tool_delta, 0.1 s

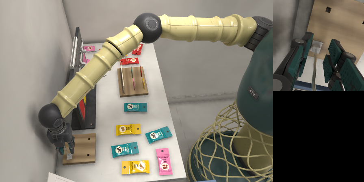R -291 868 442, 0 100 0, 100 0 10, 30. Base. Camera 951, 0 75 66, 100 0 0

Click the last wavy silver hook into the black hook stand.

R500500500500500500470 B500500500
